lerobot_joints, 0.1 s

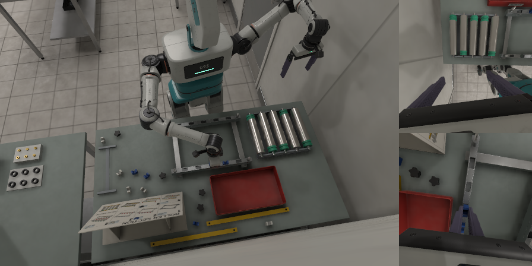R joints 95 19 -98 73 -84 86 -27, 543 -94 949, 0 -1 -100, -99 17 0, 15. L joints 16 121 9 105 127 -104 19, 303 428 1196, 0 0 -100, 0 -100 0, 128. Torso joints 380. Base. Camera 900 -272 2127, -41 13 -90, 32 95 -1
{"right_j1.pos": 95.0, "right_j2.pos": 18.6, "right_j3.pos": -97.8, "right_j4.pos": 72.6, "right_j5.pos": -83.6, "right_j6.pos": 85.9, "right_j7.pos": -26.8, "right_grip.pos": 12, "left_j1.pos": 15.5, "left_j2.pos": 121.3, "left_j3.pos": 9.3, "left_j4.pos": 105.5, "left_j5.pos": 127.4, "left_j6.pos": -104.5, "left_j7.pos": 18.6, "left_grip.pos": 100, "t1.pos": 380.4, "forward.pos": 0.0, "left.pos": 0.0, "turn_left.pos": 0.0}

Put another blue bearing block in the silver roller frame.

{"right_j1.pos": 94.3, "right_j2.pos": 18.6, "right_j3.pos": -97.9, "right_j4.pos": 72.9, "right_j5.pos": -84.1, "right_j6.pos": 84.9, "right_j7.pos": -26.5, "right_grip.pos": 0, "left_j1.pos": 15.7, "left_j2.pos": 121.2, "left_j3.pos": 9.2, "left_j4.pos": 105.5, "left_j5.pos": 127.4, "left_j6.pos": -104.5, "left_j7.pos": 18.6, "left_grip.pos": 100, "t1.pos": 380.5, "forward.pos": 0.0, "left.pos": 0.0, "turn_left.pos": 0.0}
